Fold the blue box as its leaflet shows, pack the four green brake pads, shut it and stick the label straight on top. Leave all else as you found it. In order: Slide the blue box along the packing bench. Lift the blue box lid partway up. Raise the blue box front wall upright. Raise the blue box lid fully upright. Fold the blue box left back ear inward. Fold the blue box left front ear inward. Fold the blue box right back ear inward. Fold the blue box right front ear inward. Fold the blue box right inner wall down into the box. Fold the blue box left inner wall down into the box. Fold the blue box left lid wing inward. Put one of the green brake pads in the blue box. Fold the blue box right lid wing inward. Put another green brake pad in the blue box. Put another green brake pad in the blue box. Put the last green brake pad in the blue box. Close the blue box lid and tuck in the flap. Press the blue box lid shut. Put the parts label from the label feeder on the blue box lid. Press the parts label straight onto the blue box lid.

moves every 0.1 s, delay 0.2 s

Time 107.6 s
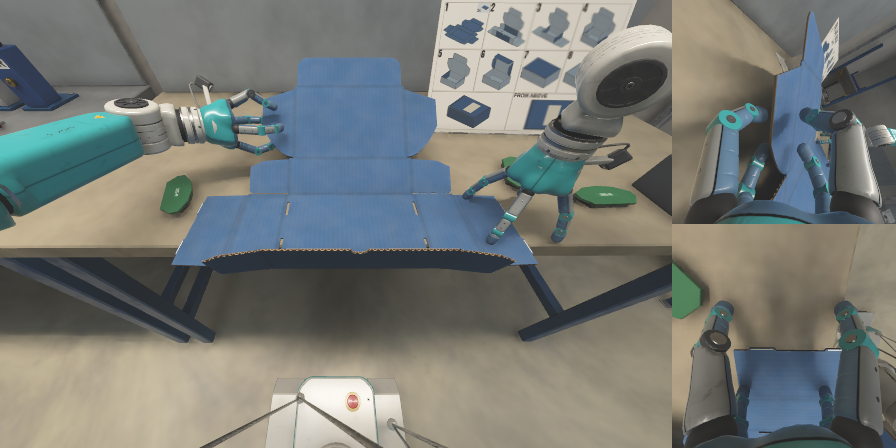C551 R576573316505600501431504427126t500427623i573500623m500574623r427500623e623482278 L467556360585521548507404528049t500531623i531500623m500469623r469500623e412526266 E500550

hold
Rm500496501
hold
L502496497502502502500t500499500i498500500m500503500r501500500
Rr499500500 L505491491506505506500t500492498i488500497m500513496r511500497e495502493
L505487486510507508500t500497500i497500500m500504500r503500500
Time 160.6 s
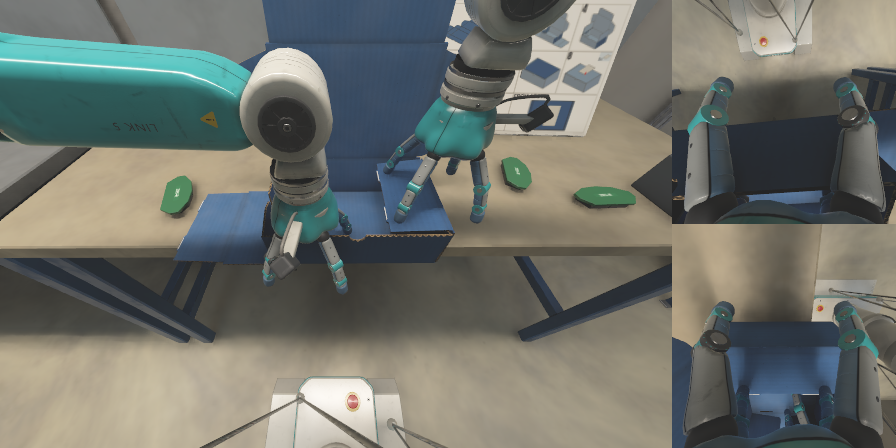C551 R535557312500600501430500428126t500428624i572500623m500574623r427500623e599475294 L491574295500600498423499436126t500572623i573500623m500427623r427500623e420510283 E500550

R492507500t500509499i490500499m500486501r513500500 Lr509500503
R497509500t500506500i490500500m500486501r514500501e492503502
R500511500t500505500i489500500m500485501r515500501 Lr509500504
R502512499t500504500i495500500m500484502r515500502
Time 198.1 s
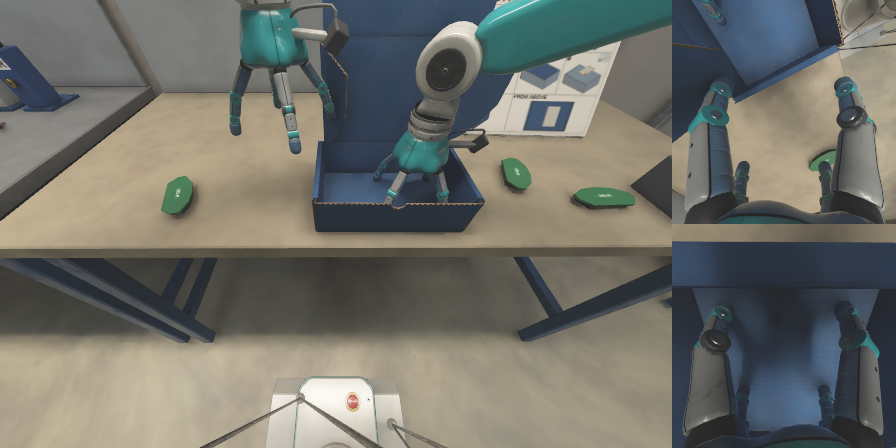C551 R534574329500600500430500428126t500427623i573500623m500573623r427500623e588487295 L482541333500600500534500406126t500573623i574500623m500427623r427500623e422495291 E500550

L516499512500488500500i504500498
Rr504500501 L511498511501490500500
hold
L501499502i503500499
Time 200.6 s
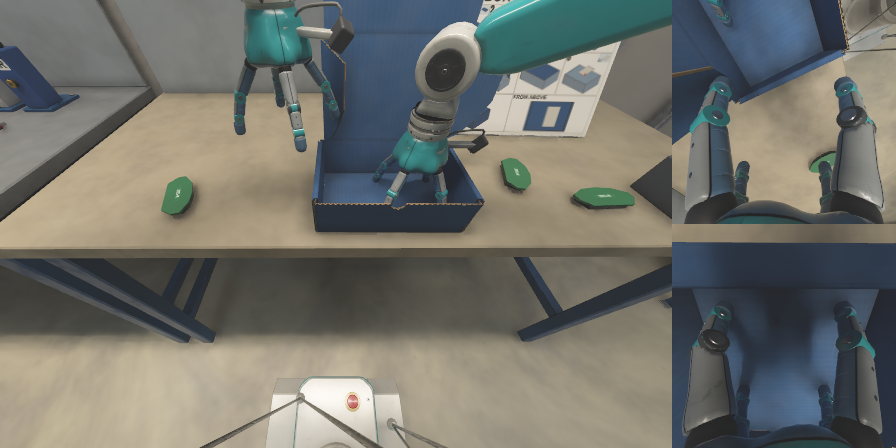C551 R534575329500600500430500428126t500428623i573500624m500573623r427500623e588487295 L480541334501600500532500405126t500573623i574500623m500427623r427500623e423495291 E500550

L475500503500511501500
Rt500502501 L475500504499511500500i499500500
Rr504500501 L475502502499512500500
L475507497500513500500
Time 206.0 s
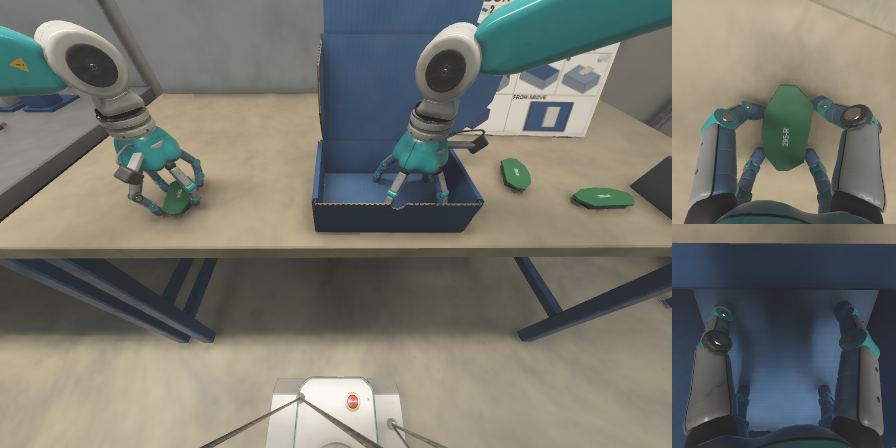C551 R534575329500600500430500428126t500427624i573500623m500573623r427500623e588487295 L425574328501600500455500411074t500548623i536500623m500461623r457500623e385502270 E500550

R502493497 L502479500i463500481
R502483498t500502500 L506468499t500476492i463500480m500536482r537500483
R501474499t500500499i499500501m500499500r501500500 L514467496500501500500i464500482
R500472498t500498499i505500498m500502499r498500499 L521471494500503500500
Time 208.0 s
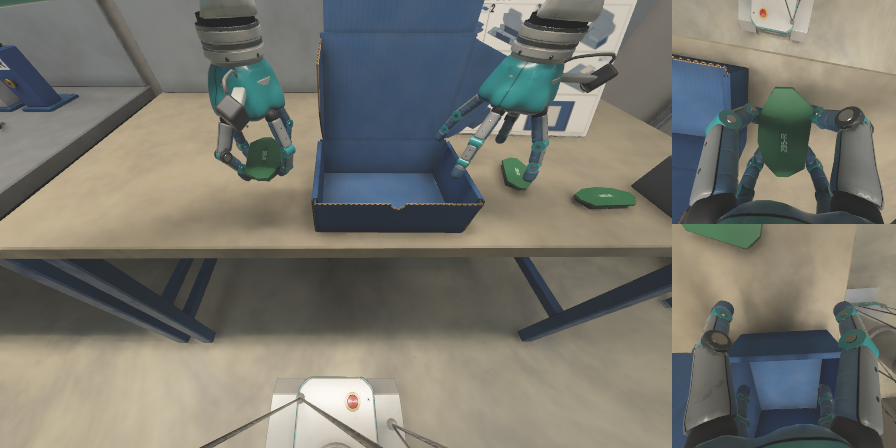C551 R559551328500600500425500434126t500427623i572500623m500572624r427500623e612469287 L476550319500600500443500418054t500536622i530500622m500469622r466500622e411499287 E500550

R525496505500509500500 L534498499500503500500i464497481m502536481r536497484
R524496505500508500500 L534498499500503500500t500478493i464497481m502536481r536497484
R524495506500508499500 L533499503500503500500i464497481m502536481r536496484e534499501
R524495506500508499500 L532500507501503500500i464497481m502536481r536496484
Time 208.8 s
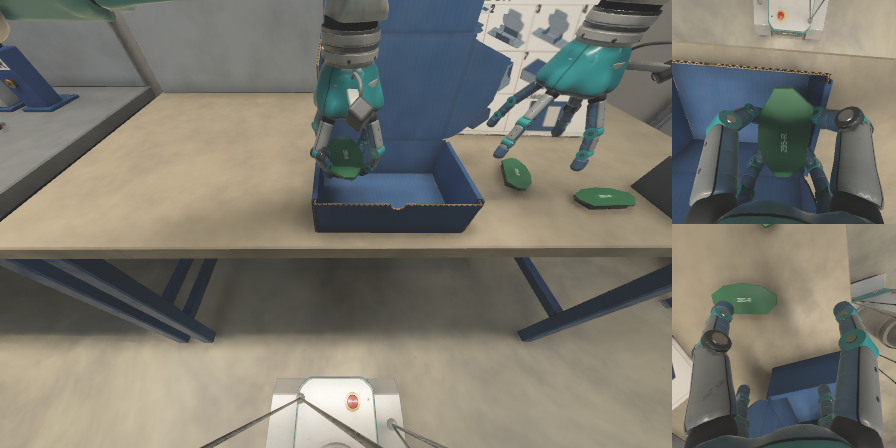C551 R580549335500600500411500455126t500427623i572500623m500572624r427500623e621467281 L505551322500600500435500424054t500536622i530500622m500469622r466500622e440496291 E500550

R509495517500511500500 L505526510i464496481m503536481r536496484
R510494518500511500500 L503529507t500479493i464496480m503536480r536496484
R510494518500511500500 L501531503i464496480m503536480r536496484
R508494518500511500500e488499509 L500528500i464496480m503536480r536496484
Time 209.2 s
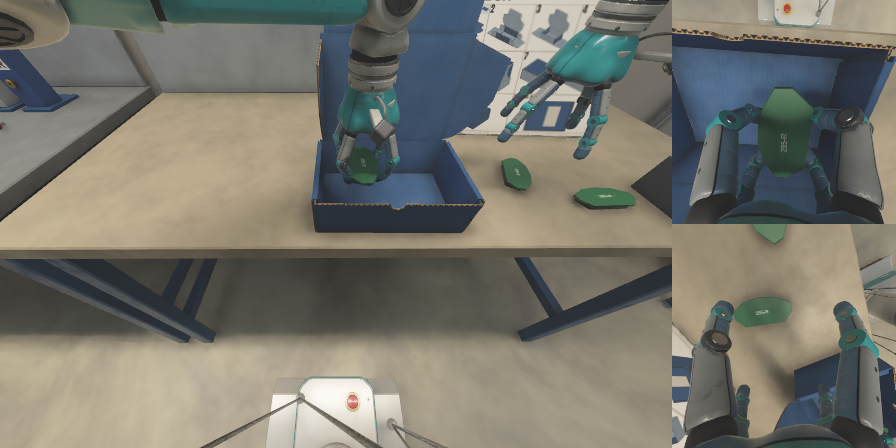C551 R586547342500600500404500471126t500427623i572500623m500572624r427500623e620468282 L511560328501600499435500424054t500536622i530500622m500469622r466500622e452496288 E500550

R503494519501511500500 L499517499i464496480m503536480r536495484
R500492521501510499500 L500506499i464496480m503536480r536495484
R497492521500509499500 L500504499i464496480m503536480r535495484
R491492519500508500500 L500504499i464495480m503536480r535495484
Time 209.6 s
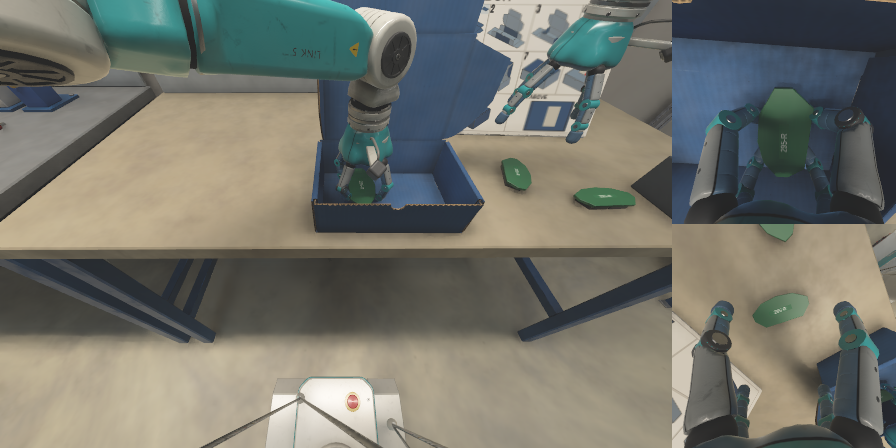C551 R589545350499600500401499487126t500427623i572500623m500572624r427500623e614468286 L512572329501600499435500424054t500536622i530500622m500469622r466500622e457499285 E500550

R483492512 L500504499i464495480m503536480r535495484
R482493505 L500503499i464495480m503536480r535495484
R490496501 Li464495481m503536481r535495485
Li464495481m503536481r535495485
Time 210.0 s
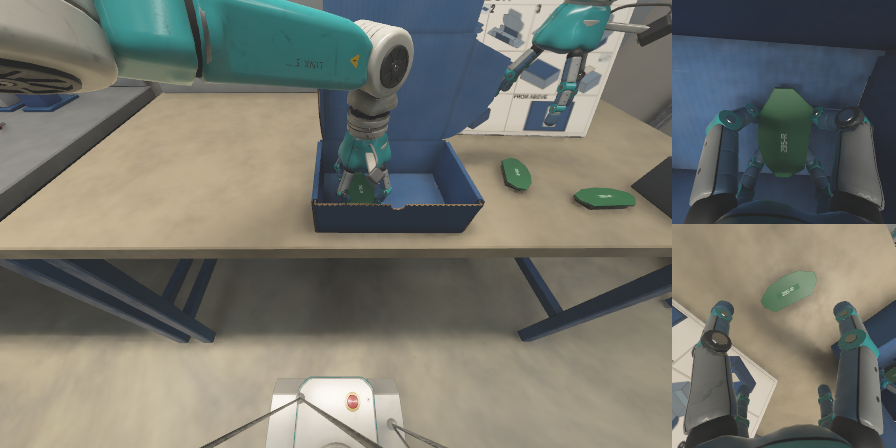C551 R585542358500600499400500498126t500427623i572500623m500572624r427500623e605470291 L512574329501600500435500424054t500536622i530500622m500469622r466500622e459500284 E500550

Li464495481m503536481r535495485
Li464495481m504536481r535495485
Lt500480494i464495481m504536481r535495485
Li464495481m504536481r535494485
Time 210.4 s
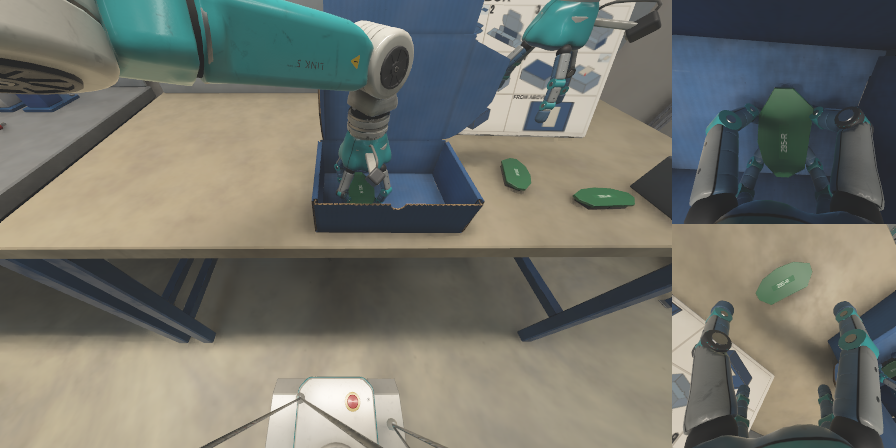C551 R582542359500600500400500498126t500427623i572500623m500572624r427500623e604470292 L512574330501600500435501424054t500536622i530500622m500469622r466500622e459500284 E500550

R500498497 L500503498i464495481m504536481r535494485
R500498490 L500504498i464495480m504536480r535494485
R500498484 L500505498i464495480m504536480r535494485
R501498482 Li464495480m504536480r535494485
R500498482 Li464494481m504536481r534494486
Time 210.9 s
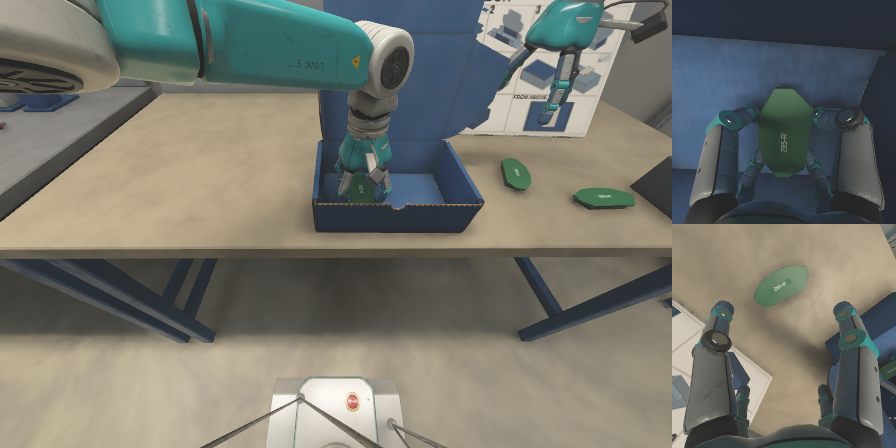C551 R582542356500600500400500498126t500427623i572500623m500572624r427500623e606469291 L512574330501600500435501424054t500536622i530500622m500469622r466500622e459500284 E500550

R497498482500501500500 Li464494481m504536481r534494486
R495498482500502500500e511492493 Li464494481m504536481r534494486
R494498483500503500500m500501499 Li464494481m504536481r534494486
R492498484500503500500m500502499 Li464494481m504536481r534494486
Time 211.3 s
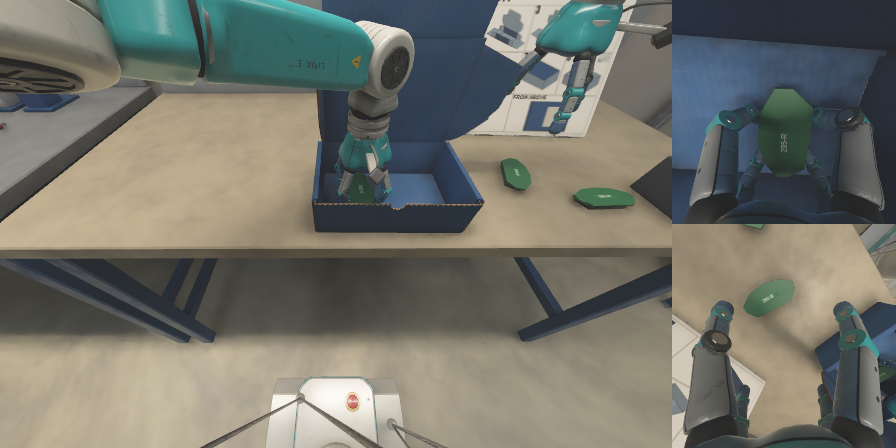C551 R582541348500600500400500499126t500427623i572500623m500571624r427500623e613467287 L512574330501600500435501424054t500536622i530500622m500469622r466500622e459500284 E500550

R490499484499503501500m500504498 Li464494481m504536481r534494486
R488499486499504501500 Li464494481m504536481r534494486
R486499487499504500500m500508497 Lt500481494i464494481m504536481r534493486
R485498488500505500500m500510496 Li464494481m504536481r534493486
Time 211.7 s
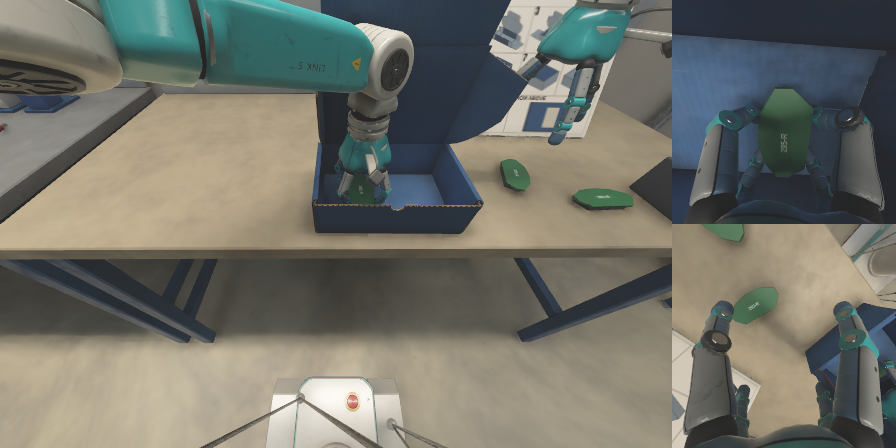C551 R578542341500600500400500505126t500427623i572500623m500567625r427500623e617465285 L512575330501600500435501424054t500536622i530500622m500469622r466500622e459500284 E500550

R483498490500506501500m500511496 Li464494481m504536481r534493486
R482498492500507501500m500511496 Li464494480m504536480r534493486
R481498494500507500500m500511496 Li464494480m505536480r534493486
R481499496500508500500m500510496 Li464494480m505536480r534493486
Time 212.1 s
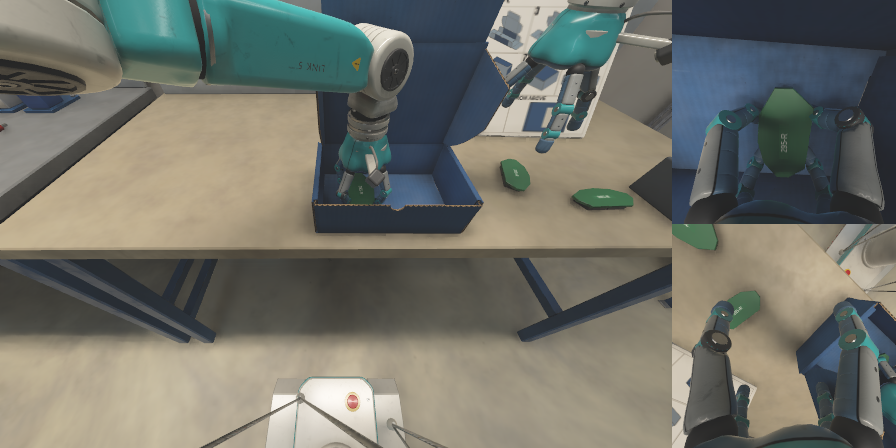C551 R572542336500600500401500515126t500427623i572500623m500569624r427500623e617464285 L512575330501600500435501424054t500536622i530500622m500469622r466500622e459500284 E500550

R480498498500508501500m500509496e491498507 Li464494480m505536480r533493486
R480497500500508501500 Li464493480m505536480r533493486
R480498503500509500500m500507496 Lt500477492i464500481m500536482r537500483
R481498507500509500500
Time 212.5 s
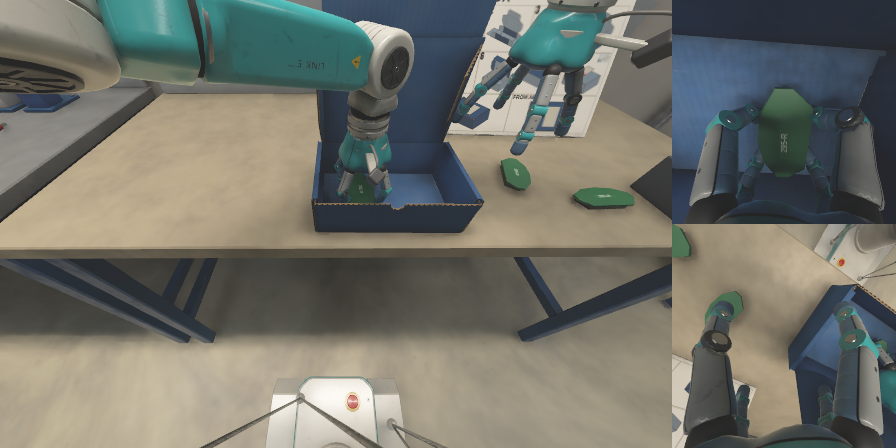C551 R565541334500600500404500527126t500427623i572500623m500574623r427500623e614463287 L512574330500600500435501424054t500536622i530500622m500469622r466500622e459500284 E500550

R482498509500510501500
R485498511500511501500m500504497
R488498513500511500500
R492498513500510500500m500503498
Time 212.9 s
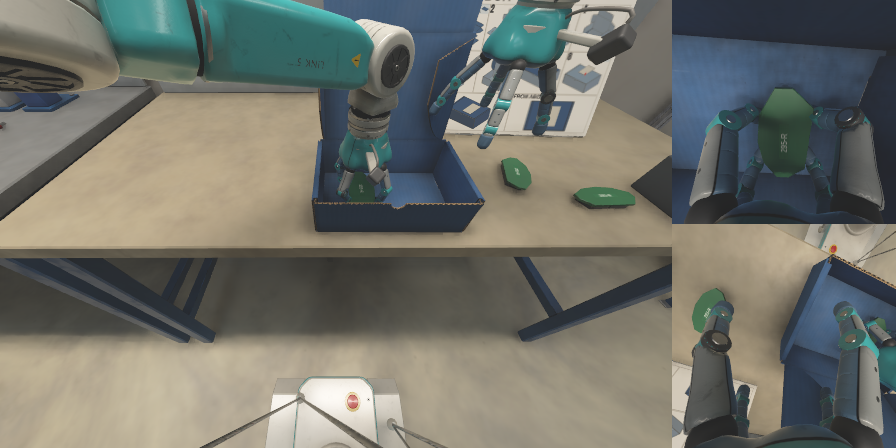C551 R557541337500600500409500541126t500427623i572500623m500576622r427500623e608464290 L512574330501600500435501424054t500536622i530500622m500469622r466500622e459500284 E500550

R496499507500506500500m500502499
hold
R500499501m500501500
hold
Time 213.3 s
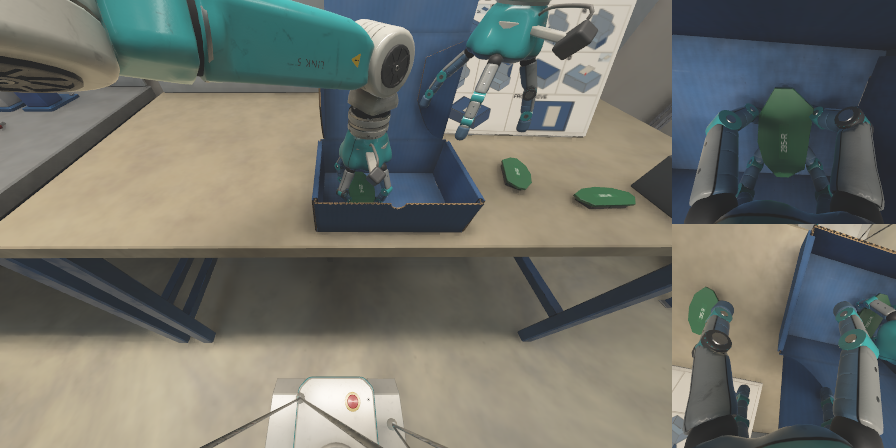C551 R554541341500600499414500551126t500427623i572500623m500575621r427500623e603465293 L512574330501600500435501424054t500536622i530500622m500469622r466500622e459500284 E500550

hold
Rm500501500
R503499498500498500500m500500501
R507499491500493500500
R512499485500490500500
R517500485500492500500m500499501
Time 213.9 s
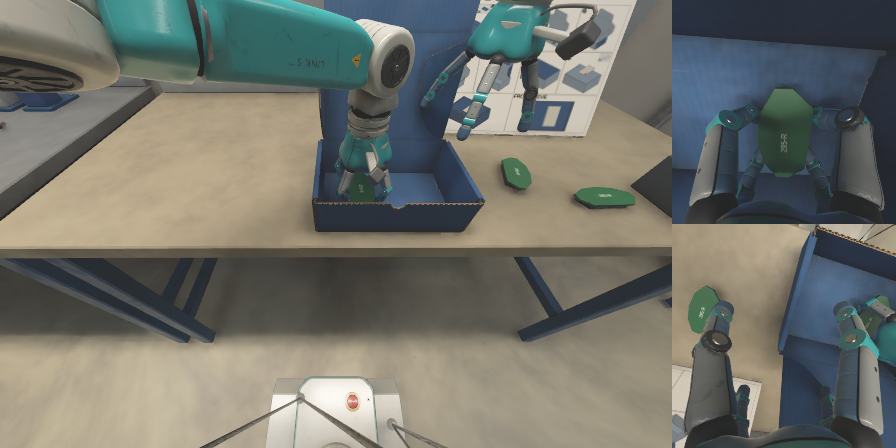C551 R554541340500600500413500549126t500427623i572500623m500575622r427500623e604465293 L512574330501600500435501424054t500536622i530500622m500469622r466500622e459500284 E500550

R520500487500496500500m500499500
R521499489m500499500e517493489
R522499490
R523499492500502500500
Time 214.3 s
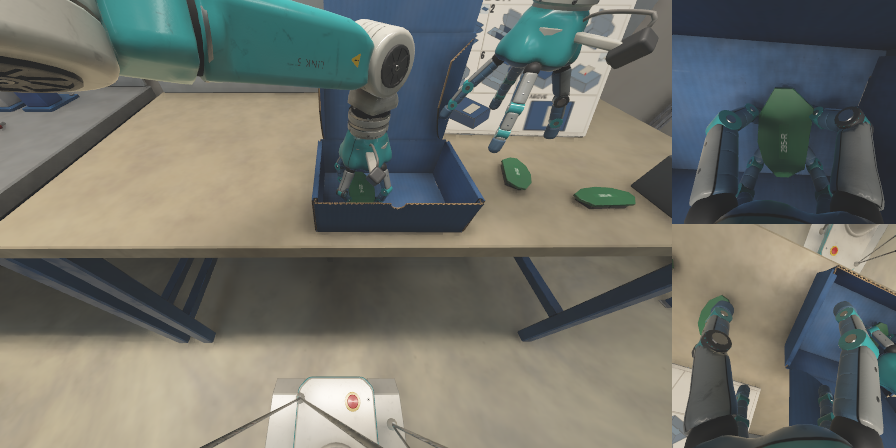C551 R562541334500600500408500540126t500427623i572500623m500573624r427500623e612464288 L512574330501600500435501424054t500536622i530500622m500469622r466500622e459500284 E500550

R524500493499504500500
R524500495499504500500
R522502499500506500500
R519506507500511500500
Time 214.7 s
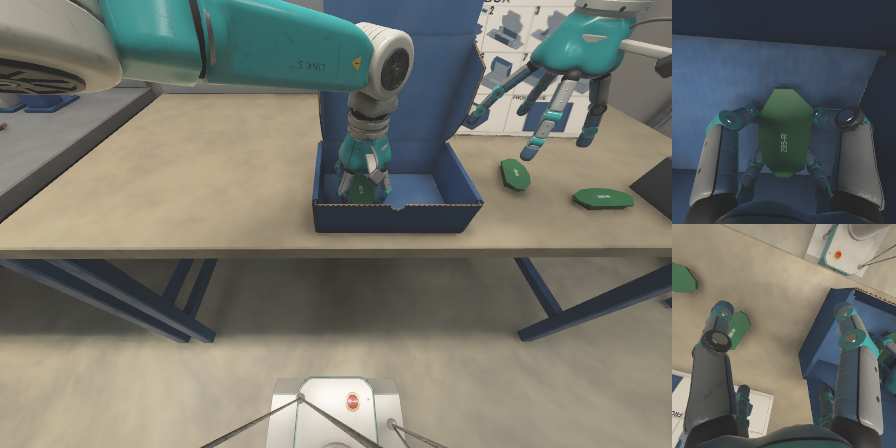C551 R572542330499600500410500543126t500427623i572500623m500573623r427500623e619462283 L512575330501600500435501424054t500536622i530500622m500469622r466500622e459500284 E500550

R517510515500515499500
R515512518500516499500
R515512518500516500500
R515511518500516500500
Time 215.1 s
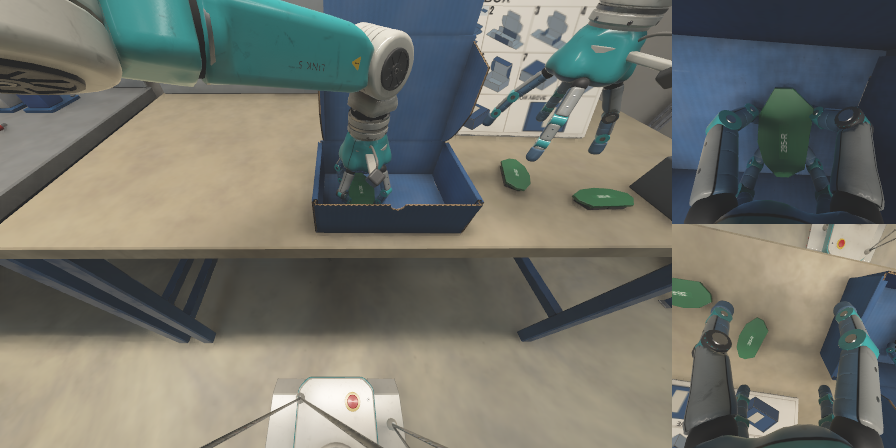C551 R580546335500600500419500558126t500427623i572500623m500573623r427500623e622464281 L512575330501600500435501424054t500536622i530500622m500469622r466500622e459500284 E500550

R515512517500516500500
R516515512500516500500
R518518509501516500500
R519519508501516500500e496510503
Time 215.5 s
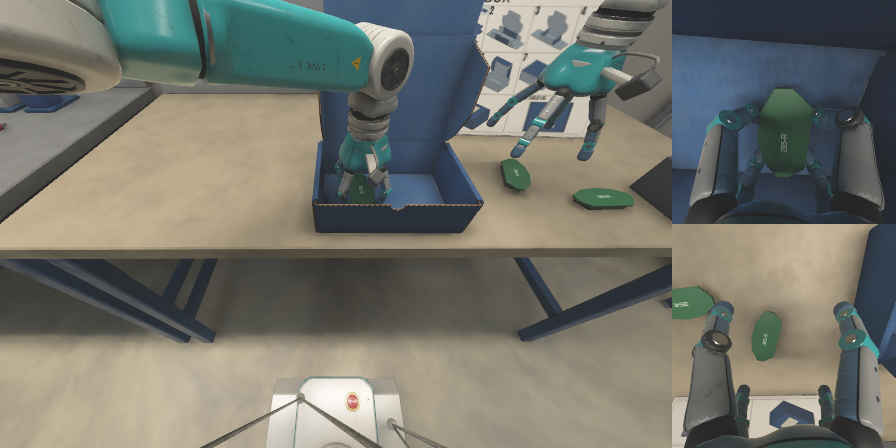C551 R587552342500600499436501576126t500427623i572500623m500573623r427500623e619469283 L512575330501600500435501424054t500536622i530500622m500469622r466500622e459500284 E500550

R516516506500513500500
R508507504500507500500
R502501501
hold
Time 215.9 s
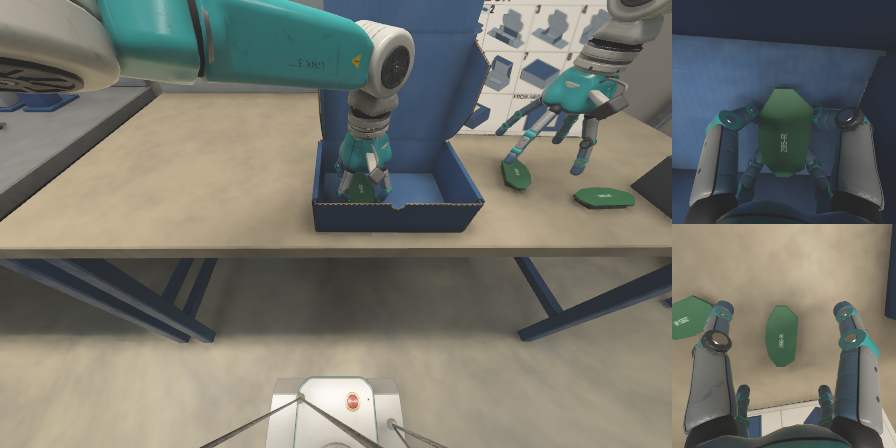C551 R594559345500600499453500588126t500427623i572500623m500573623r427500623e617473284 L512574330501600500435501424054t500536622i530500622m500469622r466500622e459500284 E500550

hold
R501505501t500503500i498500500m500497500r502500500 L500501498t500480494i468500485m500532485r532500487
R502510501t500511500i489500500m500489500r511500500 L500498498t500491498i486500496m500514496r514500497
R501512501t500511500i488500500m500488500r511500500 L500497498t500501500i500500501m500500501r500500501
R501511500t500510499i491500499m500490499r510500499 L500495498t500502500i501500500m500499500r499500500
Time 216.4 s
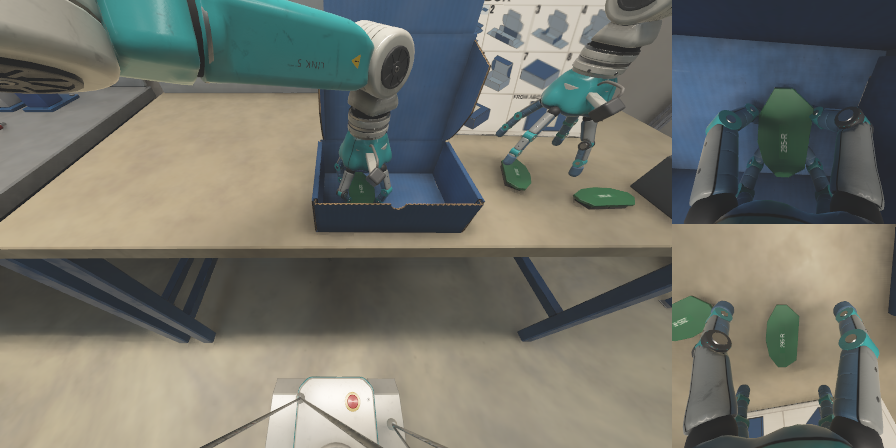C551 R594560345500600500454500589126t500428624i572500623m500572623r428500623e617475284 L512574330501600500435501424054t500536622i530500622m500469622r466500622e459500284 E500550

R501511500t500504501i492500502m500491502r508500502 L499488499t500502500i502500500m500498500r498500500
R501511501t500497500i499500500m500499500r501500500 L499479500t500503500i502500499m500498499r497500500
R501512501t500499499r500500499 L500471498t500510500i514500499m500487499r490500500
R501512500t500501499i501500499 L500466497t500521500i526500499m500475499r479500500e489492508
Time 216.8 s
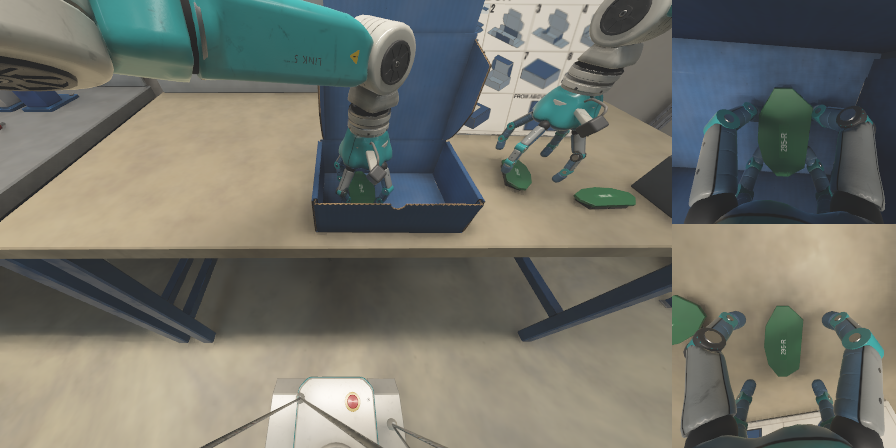C551 R595566346500600500454500589104t500441624i559500624m500558624r441500624e615479285 L512572329501600500435500424060t500539622i534500623m500465623r463500622e457499285 E500550

R501512499t500508500i490500500m500490500r509500500 L500464496500498501500t500521500i528500499m500473499r477500499
R501512499t500518501i473500499m500473499r526500500 L500467495500497501500t500508500i513500500m500487500r488500500
R501507499t500499500i502500500m500502500r498500500 L500479496500498500500t500498500i501500500m500499500r498500500
Rt500494499i511500499m500511499
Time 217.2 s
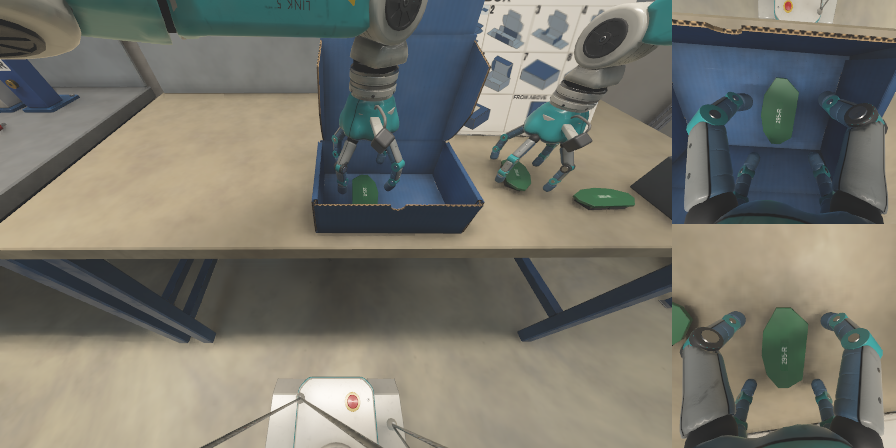C551 R595572346500600500453500589102t500441623i556500624m500557624r444500623e612483285 L512559328500600500436500423101t500559623i556500623m500444623r445500623e452496288 E500550

hold
L500499499r502500500
Lr501500500
Rm500501500
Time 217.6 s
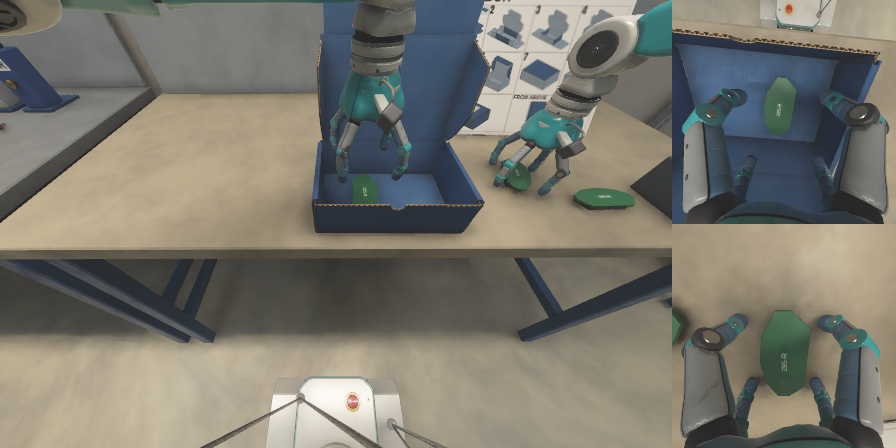C551 R595574346500600500454500589101t500442623i556500624m500556624r444500624e612485285 L512554328500600500437500422101t500557623i558500623m500443623r442500623e450494289 E500550

hold
R499498499 L500499498
hold
R500498499
hold
